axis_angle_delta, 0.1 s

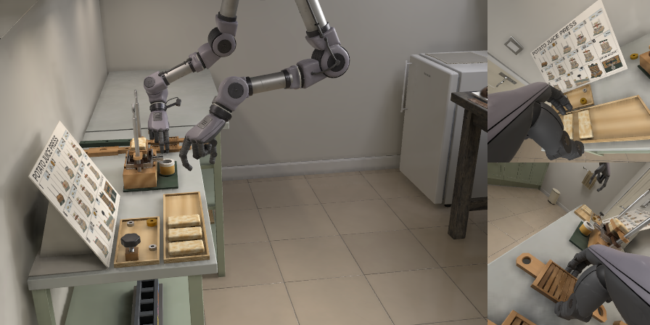R 335 -279 15, 0 0 -100, 12 99 0, 52, tips 14 13 124, 24 80 125, 5 80 125, -11 40 59, -27 38 55. L 304 314 175, 0 0 -100, -96 -27 0, 58, tips 15 -10 124, 24 -83 125, 5 -84 125, -11 -40 66, -27 -37 59. Base. Camera 554 1747 757, -24 -90 -37, -97 26 -2

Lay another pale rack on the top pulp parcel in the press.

right position: -0.1 -0.1 -0.1; rotation: -0.90 0.43 0.10 0.1; gripper: 3.7; thumb: 0.3 3.3 -0.8; index: -0.1 -1.7 -0.3; middle: 0.0 -1.6 -0.4; ring: 0.0 0.1 -0.2; little: 0.0 0.0 -0.2
left position: 0.0 0.0 0.0; gripper: 5.9; thumb: 0.0 0.0 0.0; index: 0.0 0.0 0.0; middle: 0.0 -0.1 0.0; ring: 0.0 0.0 0.0; little: 0.0 0.0 0.0
base: 0.0 0.0 0.0
